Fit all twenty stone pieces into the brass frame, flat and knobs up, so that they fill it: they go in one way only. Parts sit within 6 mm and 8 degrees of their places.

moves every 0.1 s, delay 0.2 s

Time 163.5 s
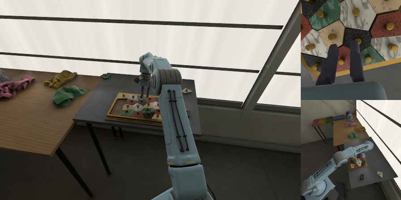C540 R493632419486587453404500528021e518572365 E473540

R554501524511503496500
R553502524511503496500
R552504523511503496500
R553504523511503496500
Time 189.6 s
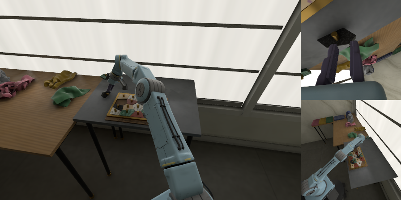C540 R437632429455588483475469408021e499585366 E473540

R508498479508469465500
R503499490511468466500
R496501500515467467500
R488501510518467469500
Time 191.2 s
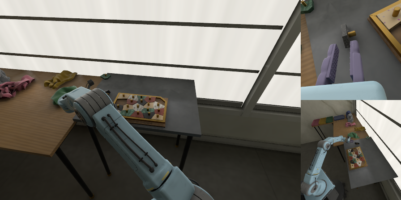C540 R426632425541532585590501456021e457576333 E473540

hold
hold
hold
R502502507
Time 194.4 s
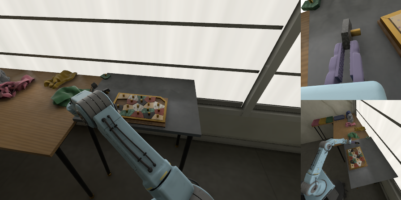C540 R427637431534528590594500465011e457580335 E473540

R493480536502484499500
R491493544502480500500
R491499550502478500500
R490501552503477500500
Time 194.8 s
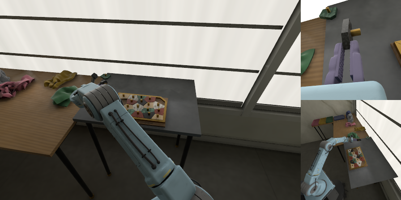C540 R424628443518526595598500482011e462576339 E473540

R489503551503478500500
R490506548502479500500
R493507540502483500500
R496508530502487501500
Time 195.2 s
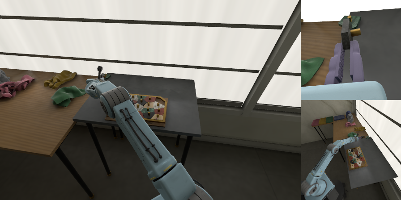C540 R419628465487523596599500514011e470586351 E473540

R496507521501490501500
R499504512
R499500503501499500500
hold
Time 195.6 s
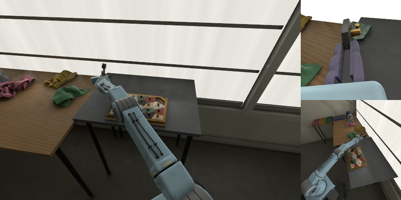C540 R418631476470522593595500531011e476604360 E473540

hold
R500508506503496501500
R499514511505492502500
R502516510504494501500
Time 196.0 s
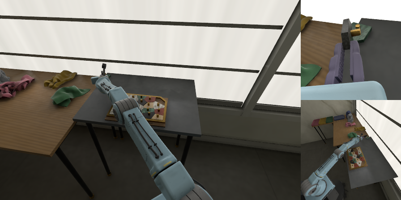C540 R418631477469520593595500532011e476606361 E473540

R503508505
R502504501
R501504501
hold
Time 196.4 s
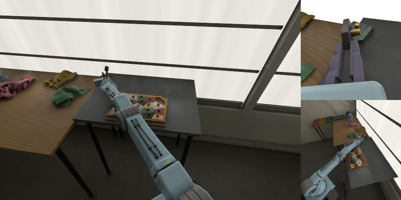C540 R418637480462516591592500538011e478619363 E473540

hold
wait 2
R503499502500499501500
R506499504
R508499503500503500500
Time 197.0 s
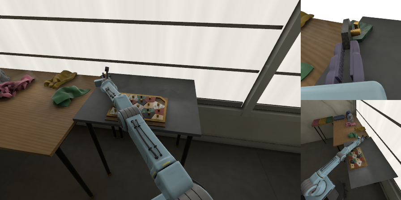C540 R419637480463516591592500538011e478621363 E473540

R507499501500508500500
R507499500500510500500
R508500500500510500500
R505500501500505500500
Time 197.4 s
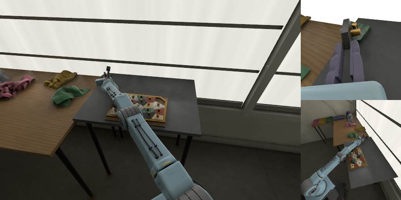C540 R421637481467516593594500534011e479619363 E473540

R503499502500500500500
R505500502500502500500
R508500501500506500500
R509500499500509500500
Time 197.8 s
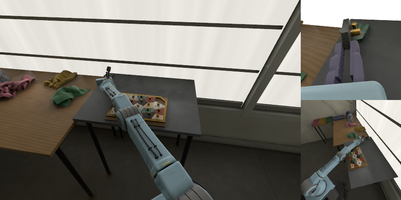C540 R424637482474516595596500527011e478619363 E473540

R510500499500510500500
R507500500501505500500
R504500502500500500500
R506499502500501500500
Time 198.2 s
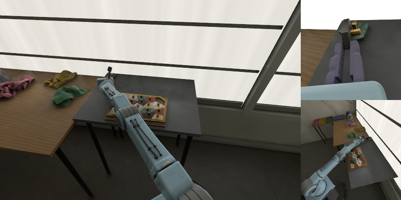C540 R428637482485516598599500515011e477619362 E473540

R508499500500505500500
R507499499500506500500
R505500499500504500500
R504501502500501500500
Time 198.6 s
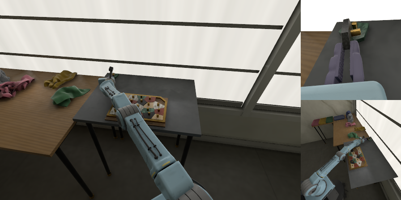C540 R431637482489516598599500511011e477617362 E473540

R504500504500499500500
R508500503499501500500
R511498500498506500500
R513497498498509500500
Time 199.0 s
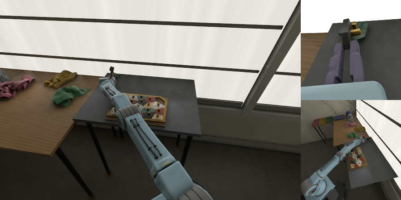C540 R432637483491517598600500509011e478618363 E473540

R513499498497508500500
R510499502498502500500
R508499506499497500500
R512499504499502500500
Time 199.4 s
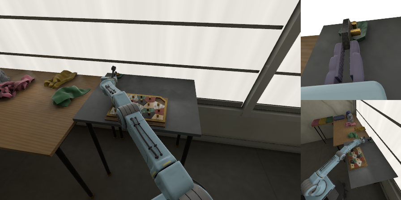C540 R438637482501520598600500499011e478615363 E473540

R517498499497509500500
R519498496496512500500
R520497495495512500500
R519497495495510501500
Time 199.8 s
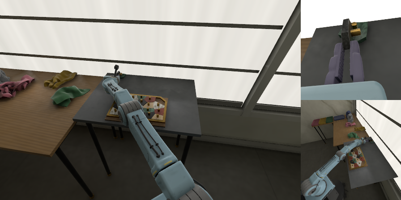C540 R443636484505523597600500495011e480612364 E473540

R518498495496509501500
R519499495498510500500
R519499496499511500500
R514499501499505500500
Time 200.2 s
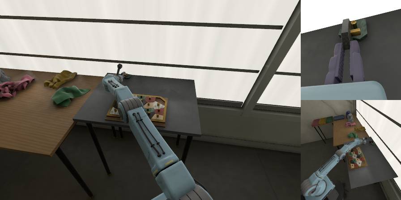C540 R451635482520530593598500479011e481607364 E473540

R510500506500499500500
R512499503500503500500
R517500496500509500500
R518500492500512500500
